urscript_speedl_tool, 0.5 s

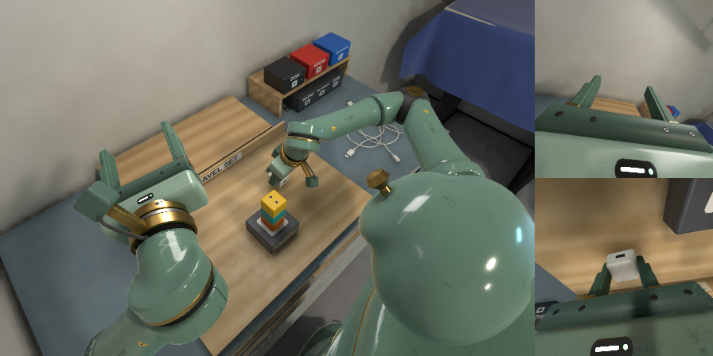R 42 682 523, -22 95 20, -68 0 -73, 43. L -168 299 279, -42 0 91, 88 -22 41, 77. Base. Camera 737, 1 80 60, 100 -1 0

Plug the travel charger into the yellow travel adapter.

speedl(in_tool([-0.008, 0.002, -0.052, 0.03, 0.29, 0.08]), a=5) # right
rq_move(178) # right
speedl(in_tool([0.000, 0.000, 0.000, 0.00, 0.00, 0.00]), a=5) # left
rq_move(77) # left
set_base([0.000, 0.000, 0.000])
